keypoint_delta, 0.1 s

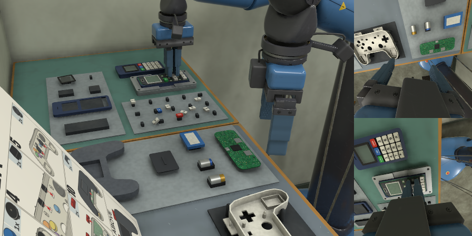R -7 416 933, 0 100 0, 95 0 31, 9. L 159 338 532, 0 100 0, 8 0 100, 94. Camera 448, 1 51 86, 100 -1 0

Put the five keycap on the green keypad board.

R501502500504501502496501499 L500500500
